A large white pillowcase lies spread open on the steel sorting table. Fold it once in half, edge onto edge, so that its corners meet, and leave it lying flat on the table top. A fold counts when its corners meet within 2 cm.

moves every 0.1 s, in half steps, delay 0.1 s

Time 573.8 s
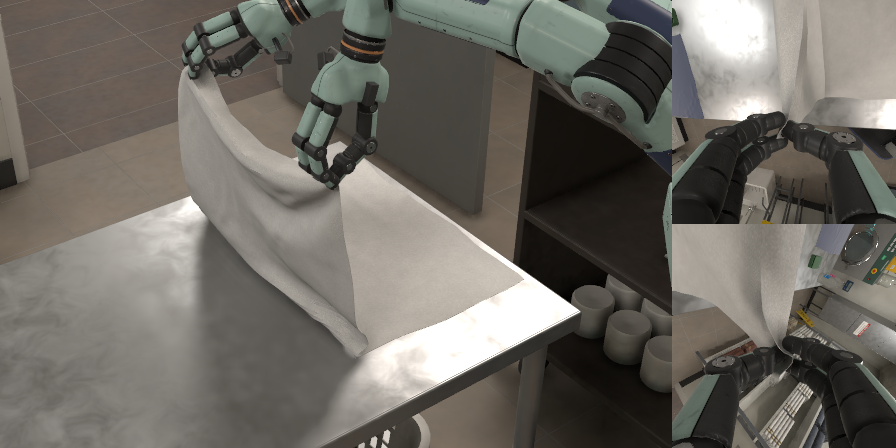C535 R440711670412547490464422448000t500492674i515507673m485508674e589674677 L496710584476596483578529555000t500508674i515493674m485495673e582652541

R479500486501502513500 L477498484e483518494
R489498494 L488496490
hold
hold
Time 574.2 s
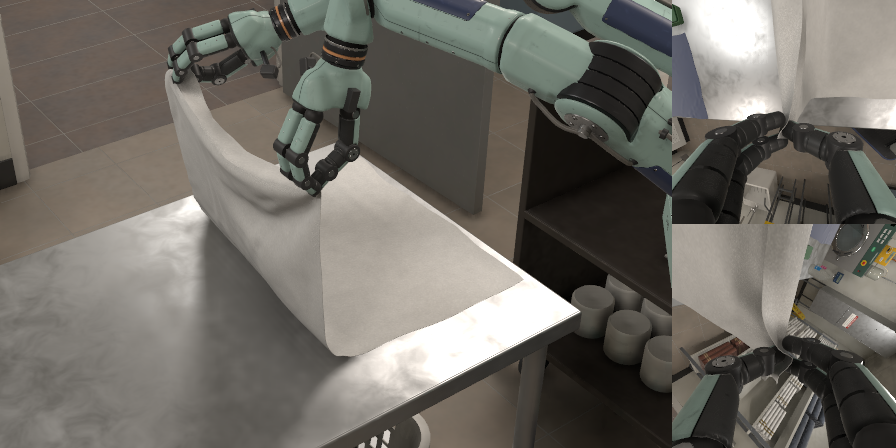C535 R436711668409541491469420448000t500492674i515507673m485508674e588675675 L492710581476596483578529555000t500508674i515493674m485495673e580654541

hold
hold
hold
hold
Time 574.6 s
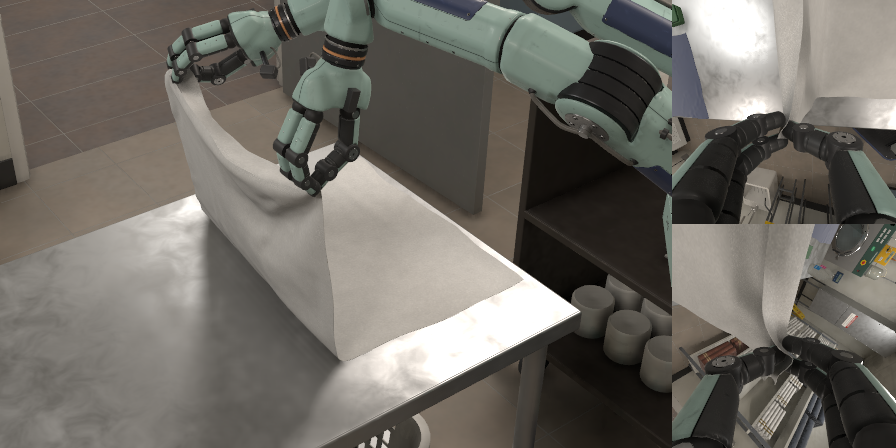C535 R436711668409541491469420448000t500492674i515507673m485508674e588676675 L492710581476596483578530555000t500508674i515493674m485495673e580654541

hold
hold
hold
hold
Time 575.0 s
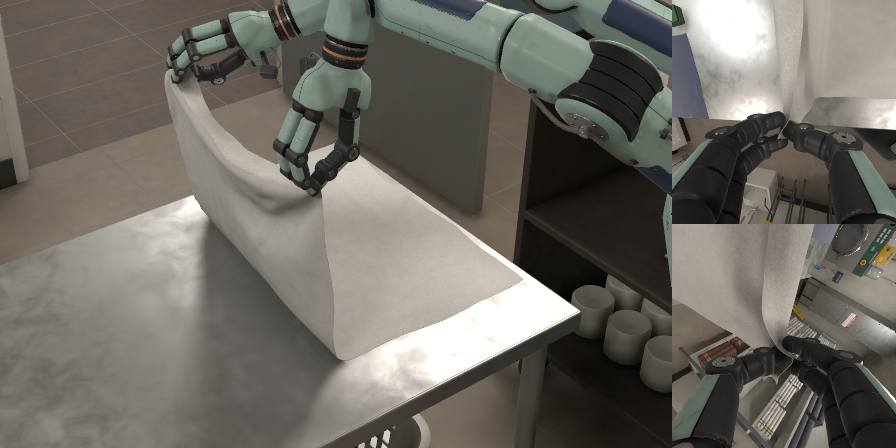C535 R436711668409541491469420448000t500492674i515507673m485508674e588676675 L492710581476595483578530555000t500508674i515493674m485495673e580654541

hold
hold
hold
hold
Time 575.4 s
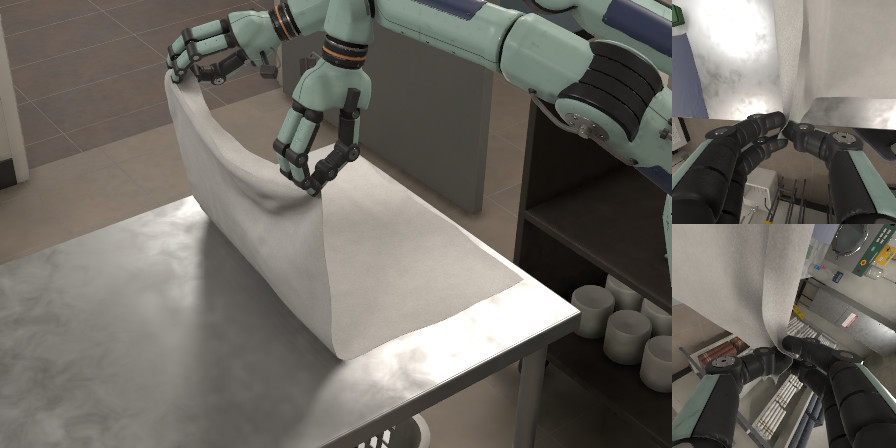C535 R436711668409541491469420448000t500492674i515507673m485508674e588676675 L492710581476595483578530555000t500508674i515493674m485495673e580654541

hold
hold
hold
hold
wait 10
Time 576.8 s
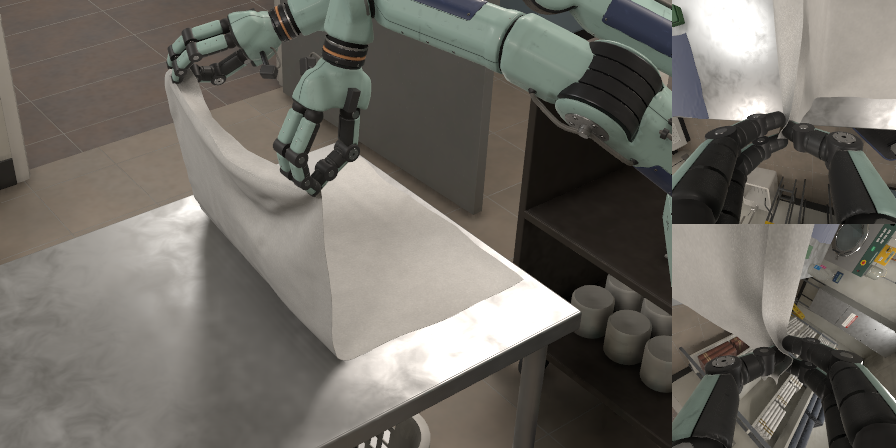C535 R436711668409541491469420448000t500492674i515507673m485508674e588676675 L492710581476595483578530555000t500508674i515493674m485495673e580654541

hold
hold
hold
hold
